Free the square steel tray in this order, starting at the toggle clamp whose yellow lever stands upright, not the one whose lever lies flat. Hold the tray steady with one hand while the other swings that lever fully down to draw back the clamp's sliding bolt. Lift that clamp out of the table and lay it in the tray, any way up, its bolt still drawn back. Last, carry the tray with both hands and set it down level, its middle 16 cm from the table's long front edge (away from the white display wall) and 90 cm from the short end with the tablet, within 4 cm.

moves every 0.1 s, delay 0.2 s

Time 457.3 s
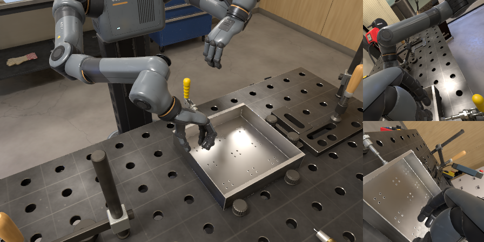C543 R510645377514596474589500546028t516524624i526569625m506569625r485570621e415608432 L525612439495600507570498571006t517464623i524442624m506442625r486442621e560612525

R500535499 L487507495501513501500
R500527501 L490506496501511501500
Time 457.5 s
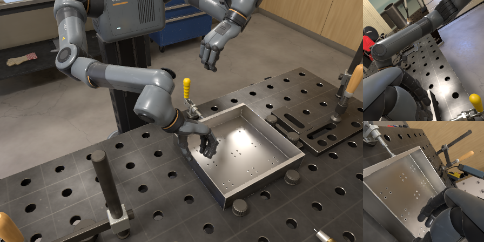C543 R511655376515595474587500549028t516524624i526569625m506569625r485570621e419610433 L523614438495600508578499562006t517464623i524442624m506442625r486442621e558612523

R500520501 L493504498500508501500
R500513500 L497502499499504501500
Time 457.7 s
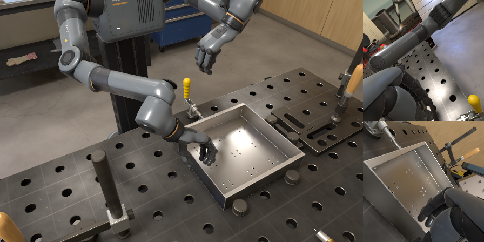C543 R511662376515595473587500549028t516524624i526569625m506569625r485570621e420613435 L520616437495599509584499554006t517464623i524442624m506442625r486442621e557612520

L499501500500502500500
hold
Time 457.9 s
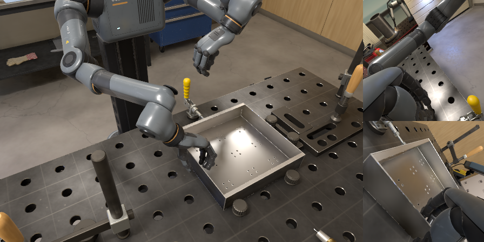C543 R511666376515595473587500549028t516524624i526569625m506569625r485570621e421614435 L519616436495599509587500550006t517464623i524442624m506442625r486442621e556612518

L499499500500500500500
hold
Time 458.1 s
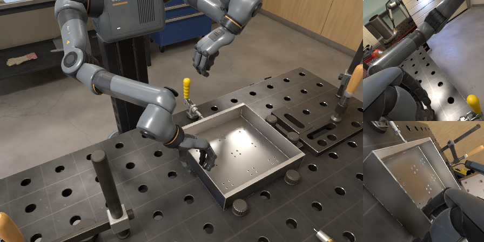C543 R511666376515595473587500549028t516524624i526569625m506569625r485570621e421614436 L519617436495599509587500549006t517464623i524442624m506442625r486442621e555612518

hold
R500500498t501505500i500495500m500496500r500496500 L499505501
R499501497t501506500i499493500m500495500r500495500 L497511503
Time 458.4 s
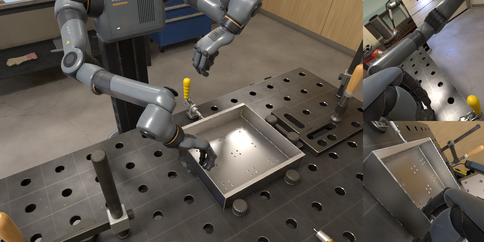C543 R511666376515595473587500549028t516524624i526569625m506569625r485570621e421614436 L518617436495599509587500549006t517464623i524442624m506442625r486442621e555612518

Rt500506500m500495500r500494500 L496516504
R500500499t500505500i499493500m500495500r500494500 L495519504
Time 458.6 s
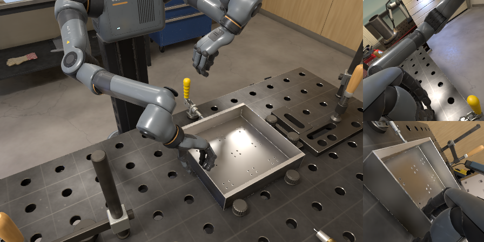C543 R511666376515595473587500549027t516525624i525568625m506569625r485569621e421614436 L518617436495599509587500549006t517464623i524442624m506442625r486442621e555612518

Rt500505500i499493500m500495500r500494500 L494520504
Rt500505500i499493500m500495500r501494500 L494520504
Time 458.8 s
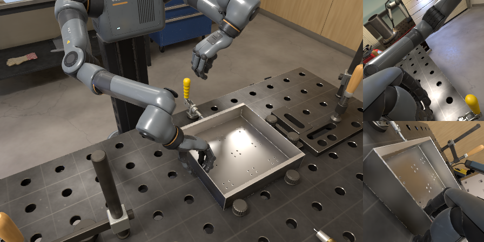C543 R511667375515595473587500549017t517530624i525563625m506564625r486564621e422614436 L517622437495599509587500549006t517464623i524442624m506442625r486442621e555615520

Rt500505500i499492499m500495500r501494500 L495520504
Rt500505500m500495500r501494500 L495520504
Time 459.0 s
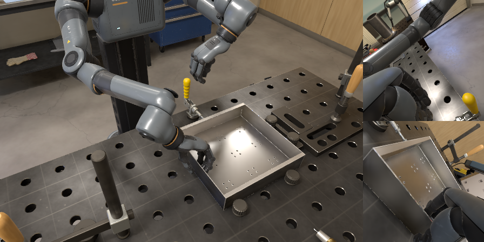C543 R511667375515595473587500549012t517532624i525560625m506562625r486562621e422614436 L516625438495599509587500549006t517464623i524442624m506442625r486442621e555617521

Rt500505500i500498499m500495500r501494500 L494520505
Rt500506500m500494500 L494520505
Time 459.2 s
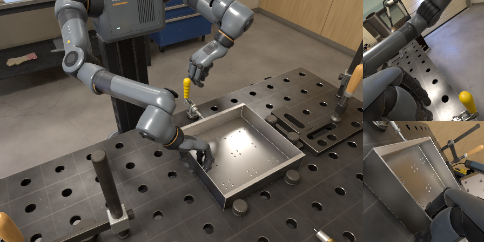C543 R511666375515595473587500549006t517535624i524556626m506559625r486558621e422614436 L515629439495599509587500549006t517464623i524442624m506442625r486442621e555619523

Rt500506498i500494498m500498499r500497499 L493519506
Rt502520492i499486495m500495497r500495498 L493517508
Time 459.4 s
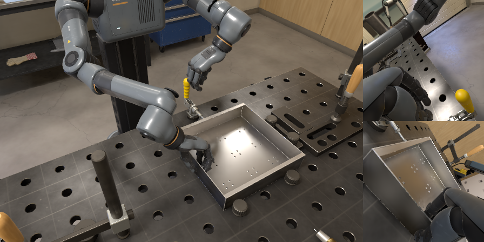C543 R511666375515595473587500549002t517537624i524555625m506556625r487555622e422614436 L514634440495599509587500549006t517464623i524442624m506442625r486442621e554621525

Rt505532483i498479491m500491494r501492497 L493515511
R499500500t506535480i498477489m500489494r501492496 L492513513
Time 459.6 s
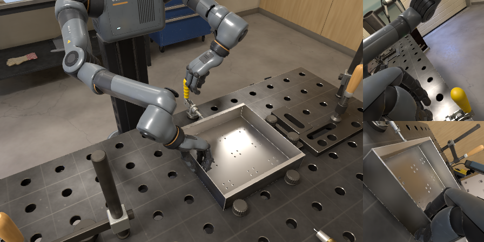C543 R511666375515595473587500549000t517539624i524555625m506555626r487555622e422614436 L513638441495599509587500549006t517464623i524442624m506442625r486442621e554624527

Rt506535480i498476488m500489494 L492511512
L493508511
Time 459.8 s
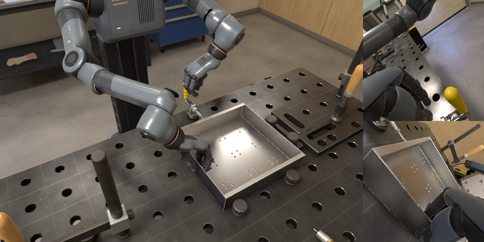C543 R511667375515595473587500549000t517540623i524554625m506555624r487554622e422614436 L511641443495599509587500549006t517464623i524442624m506442625r486442621e554626529

L492504513
L490500517
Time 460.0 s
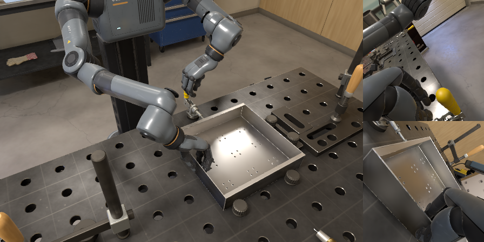C543 R511667375515595473587500549000t516540623i524553625m506554624r487554621e422614436 L509644446495599509587500549006t517464623i524442624m506442625r486442621e554627532

L488499521
L486500525
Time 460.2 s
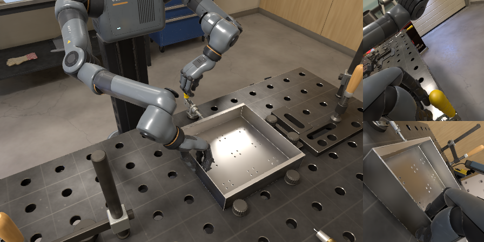C543 R511667375515595473587500549000t516540623i524553625m506554624r487554621e422614436 L507645450495599509587500549006t517464623i524442624m506442625r486442621e554629536

L485503527i500501500
L485507526
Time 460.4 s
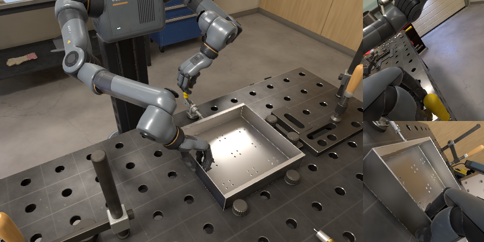C543 R511667375515595473587500549000t516541623i524553625m506554624r487554621e422614436 L505645453495599509587500549006t516464623i525441624m506442625r486442621e554629537

L487512524
L488516522
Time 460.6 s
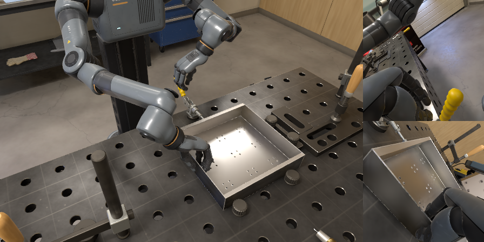C543 R511667375515595473587500549000t516540623i524553625m506554624r487554621e422614436 L502645459495599509587500549006t517464623i525442624m506442625r486442621e555631542

L489520520
L491522518
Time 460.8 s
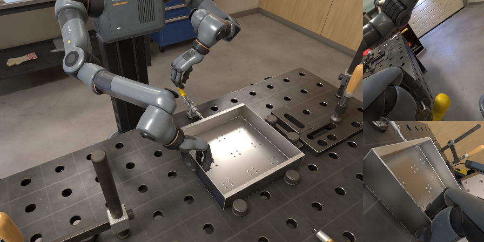C543 R511667375515595473587500549000t516540623i524553625m506554624r487554621e422614436 L499648464495599509587500549006t517464623i524442624m506442625r486442621e554632547

L493524515
L494525512
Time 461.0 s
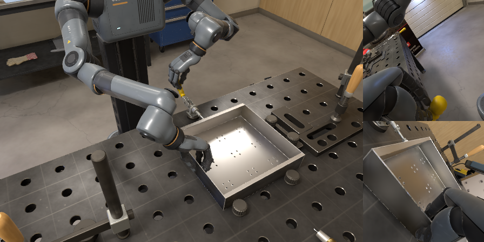C543 R511667375515595473587500549000t516540623i524553625m506554624r487554621e422614436 L497653470495599509587500549006t517464623i525442625m506442625r486442621e553635554

L497520507
L498514504500500499500
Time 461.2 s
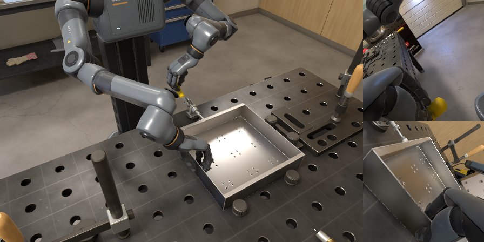C543 R511667375515595473587500549000t516540623i524553625m506554624r487554621e422614436 L496657472495599509587500549006t517464623i525442625m506442625r486442621e553635556

L499508502
hold
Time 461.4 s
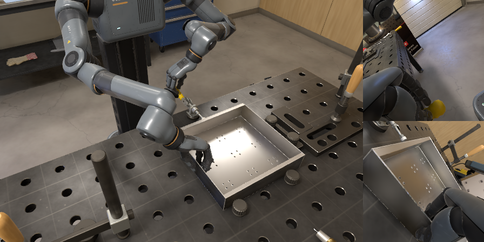C543 R511667375515595473587500549000t516540623i524553625m506554624r487554621e422614436 L495662474494599509587500549006t517464623i525442625m506442625r486442621e552636559

hold
L501495499t501507500i501493500m500495499r499494500
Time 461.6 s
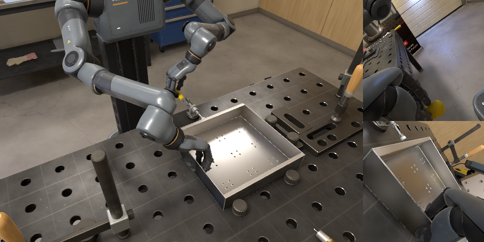C543 R511667375515595473587500549000t516540623i524553625m506554624r487554621e422614436 L495663474495600508587500549007t516465623i524442624m506441625r486442621e552636559

L503485496t501514500i501485500m500489499r499488500
L507477487499500500500t501520500i502481500m500484499r498483500
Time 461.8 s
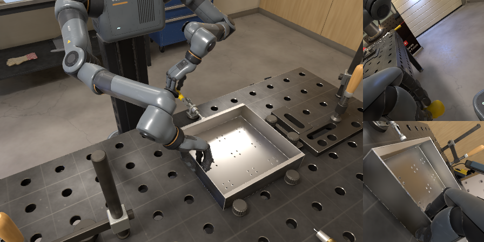C543 R511667375515595473587500549000t516540623i524553625m506554624r487554621e422614436 L495663474495600508587500549007t516465623i524442624m506441625r486442621e552636559

L512476478497500499500t500513500i501487500m500487500
L518483469495500498500e502495476
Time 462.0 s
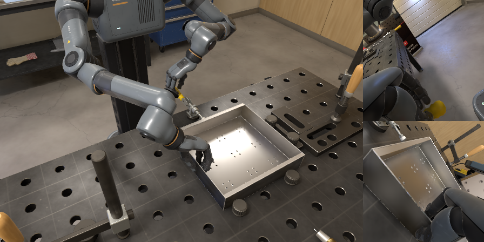C543 R511667375515595473587500549000t516540623i524553625m506554624r487554621e422614436 L495660473495600509587500549017t517470623i525436624m506437624r486437621e552636558

L522492462495500497500i500499500m500497501e500496474
L522502460496500497500
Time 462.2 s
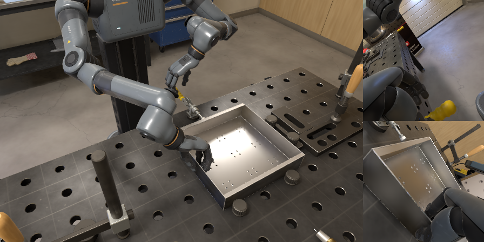C543 R511667375515595473587500549000t516540623i524553625m506554624r487554621e422614436 L499654467496600506587500549041t517482623i526424625m506425624r485425621e554634551

L521510463496500497500
L514520475
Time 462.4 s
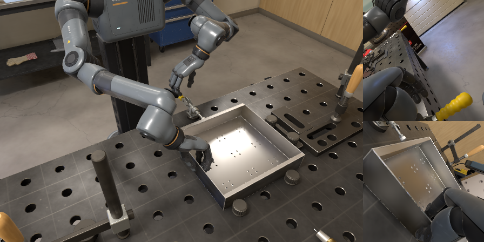C543 R511667375515595473587500549000t516540623i524553625m506554624r487554621e422614436 L504653458498600503587500549043t517483623i526423624m506424624r485424621e553633545

L507526487
L502525496
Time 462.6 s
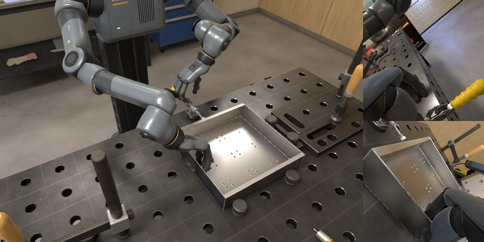C543 R511667375515595473587500549000t516540623i524553625m506554624r487554621e422614436 L507655452500600501587500549043t517483623i526423625m506424625r485424621e553633542

Rt507535481m500490495 L501518499
L500510501
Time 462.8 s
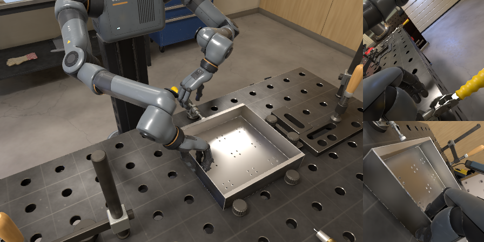C543 R511667375515595473587500549000t516540623i524553625m506554624r487554621e422614436 L509661449500600500587500549043t517483623i526424625m506424625r485424621e552633541

hold
hold
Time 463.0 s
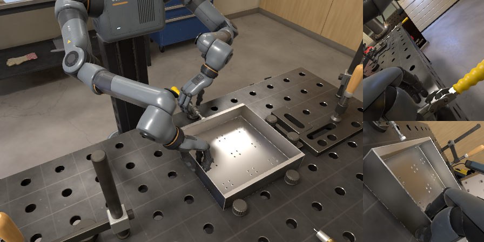C543 R511667375515595473587500549000t516540623i524553625m506554624r487554621e422614436 L509665448500600500587500549043t517483623i526424625m506424625r485424621e551635542

hold
L499501500t500494500i500505500m500505500r500505500
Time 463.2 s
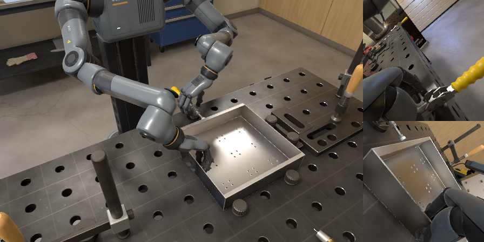C543 R511667375515595473587500549000t517540623i524553625m506554624r487554621e422614436 L509666448500600500587500549043t517483623i526424625m506424625r485424621e551635542

L499503499
Lm500506500r500506500
L500501500t500496500i500504500m500506500r500506500
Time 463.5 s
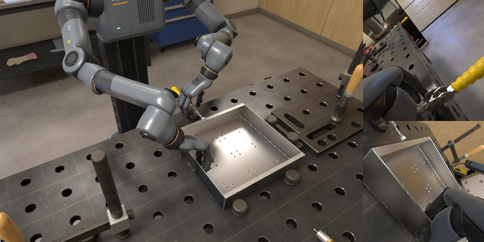C543 R511667375515595473587500549000t517540623i524553625m506554624r487554621e422614436 L509666448500600500587500549041t517482623i526424625m506424625r485425621e551635542

Lt499497500i500504500m500506500r500506500
Lt499497500i500504500m500501500r501506500
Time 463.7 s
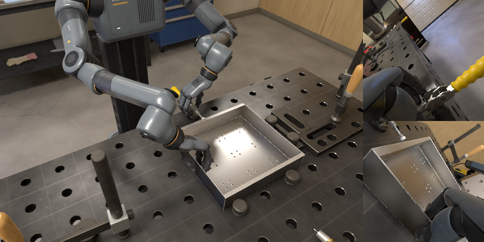C543 R511667375515595473587500549000t517540623i524553625m506554624r487554621e422614436 L509667448500600500587500549033t517478623i526428625m506428625r485429621e551635542

Lt500496500i500504500r501506500
Lt500496500i500504500r501506500
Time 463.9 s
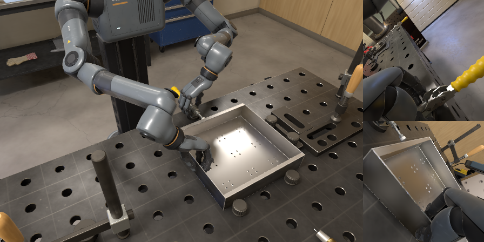C543 R511667375515595473587500549000t517540623i524553625m506554624r487554621e422614436 L509667448500600500587500549029t517476624i526430625m506431625r486433621e551635542

Lt500496500i500504500r501506500
Lt500496500i500504500r500501499
